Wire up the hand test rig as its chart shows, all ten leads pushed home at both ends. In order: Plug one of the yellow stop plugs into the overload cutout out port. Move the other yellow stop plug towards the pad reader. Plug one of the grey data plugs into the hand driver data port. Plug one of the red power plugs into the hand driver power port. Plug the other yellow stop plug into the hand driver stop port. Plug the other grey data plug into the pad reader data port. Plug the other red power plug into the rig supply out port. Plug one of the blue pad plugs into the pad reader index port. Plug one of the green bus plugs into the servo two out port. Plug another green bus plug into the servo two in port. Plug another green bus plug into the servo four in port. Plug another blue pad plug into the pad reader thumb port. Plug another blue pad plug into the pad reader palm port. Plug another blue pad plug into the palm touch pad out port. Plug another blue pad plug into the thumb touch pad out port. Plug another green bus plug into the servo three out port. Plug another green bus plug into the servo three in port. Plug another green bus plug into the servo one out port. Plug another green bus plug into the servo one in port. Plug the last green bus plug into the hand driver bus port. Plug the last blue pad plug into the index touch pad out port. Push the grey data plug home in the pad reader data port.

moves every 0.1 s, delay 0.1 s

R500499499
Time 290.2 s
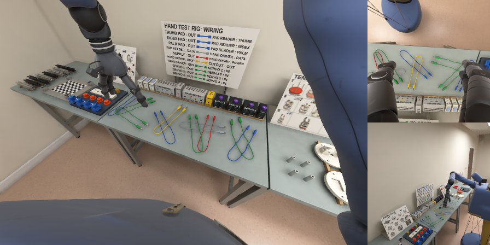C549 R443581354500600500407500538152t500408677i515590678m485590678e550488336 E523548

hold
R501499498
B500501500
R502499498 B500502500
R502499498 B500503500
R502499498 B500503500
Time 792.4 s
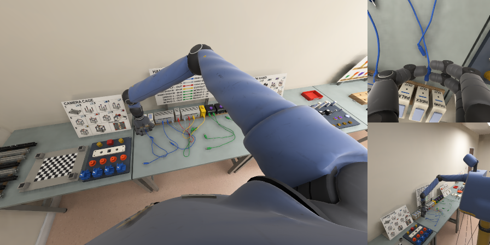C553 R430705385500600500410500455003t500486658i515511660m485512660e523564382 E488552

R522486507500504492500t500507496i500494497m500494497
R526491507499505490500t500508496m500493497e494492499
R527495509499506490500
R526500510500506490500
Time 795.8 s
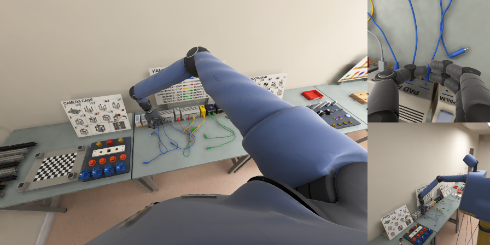C553 R450712404520598498408518466002t500486659i515510660m485511660e520567381 E488552

hold
R500499500
R500499501
R499499501
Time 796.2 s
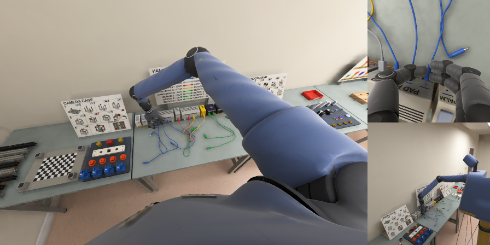C553 R450712404520598498408518466002t500486659i515510660m485511660e520567381 E488552

R499499501
R499499501
R499498502
R499498502
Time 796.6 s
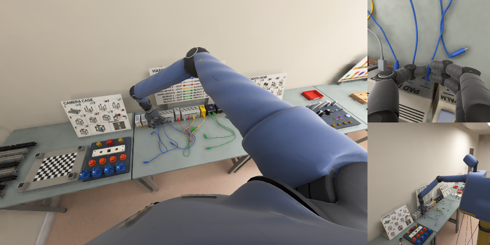C553 R450712405520598498408518466002t500486659i515510660m485512660e519568380 E488552

R499498502
hold
R499499499
R499499498
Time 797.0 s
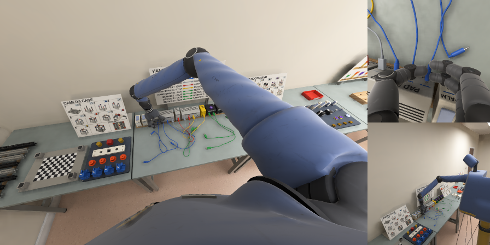C553 R449712406520598498408518466002t500486659i515510660m485512660e519568380 E488552

hold
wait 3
Rt500510494i500492496m500491496
Rt500513492i500489494m500488494
Rt500514491
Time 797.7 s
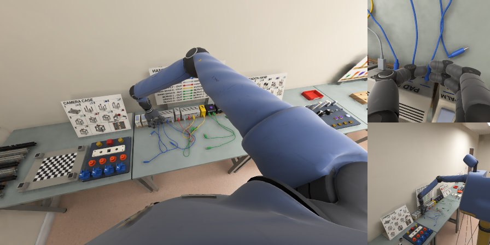C553 R449712406520598498408518466002t500486659i515510660m485511660e519568380 E488552

R499498499i500489493m500488493
R499498500
R499499501
R498499502
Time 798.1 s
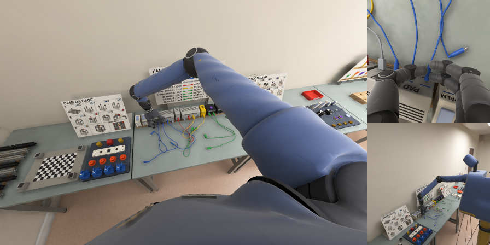C553 R449712406520598498408518466002t500486659i515510660m485511661e519568380 E488552

R498499503
hold
R499498502
R499498503
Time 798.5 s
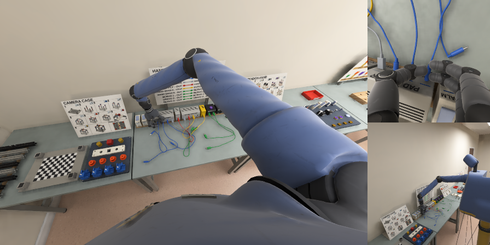C553 R449712407520598498408518466002t500486659i515510660m485511660e518568380 E488552

R499498503
R498498504
R498497504
R498497505
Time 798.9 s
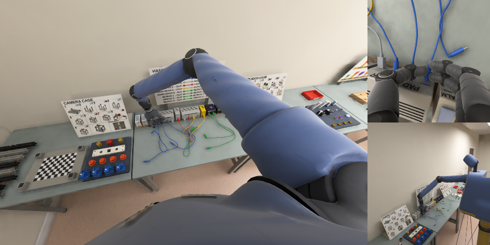C553 R449712407520598498408518466002t500486659i515510660m485511660e518568380 E488552

hold
R499497504
R499497504
R499497505
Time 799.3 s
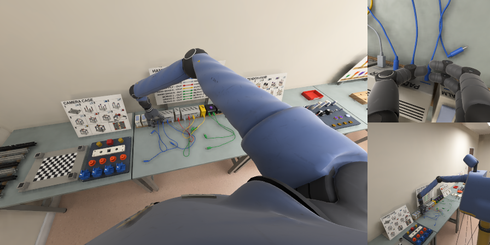C553 R449712408520598498408518466002t500486659i515510660m485511660e517568380 E488552

hold
hold
hold
R499497502i500488493
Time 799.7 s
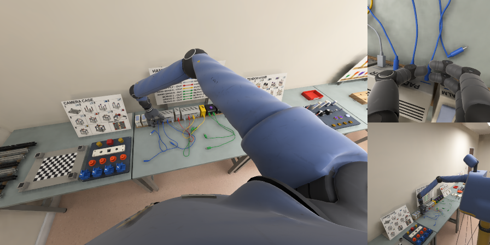C553 R449712408520598498408518466002t500486659i515510660m485511660e517569380 E488552

R499497501t500512493i500491495m500490495
R500497500t500504497i500499498m500498498
R500496499t500497499i500505499m500504499
R499495499t500495500i500507500m500506500
